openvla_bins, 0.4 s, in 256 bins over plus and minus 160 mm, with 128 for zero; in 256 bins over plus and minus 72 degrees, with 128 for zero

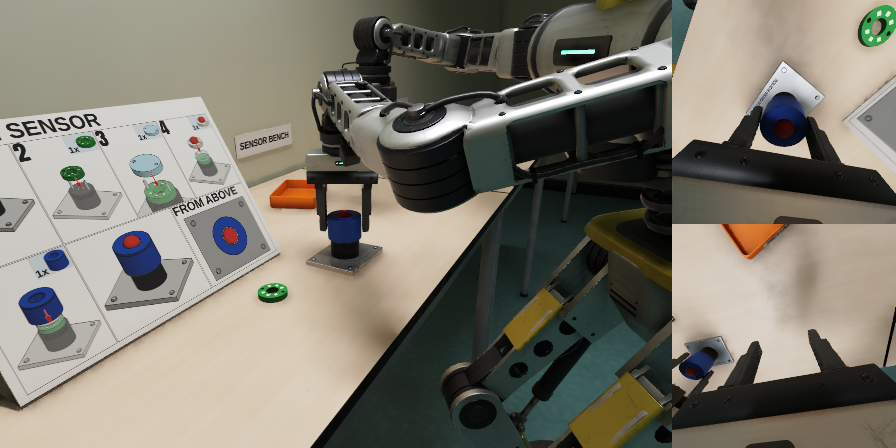R 77 -168 914, 3 94 35, 51 -32 80, 66. L 14 -2 728, 3 93 35, -99 -1 12, 59. Base. Camera 320, -3 -93 -35

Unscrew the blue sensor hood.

128 128 128 128 128 128 152 128 128 128 129 168 143 158 128 128 128
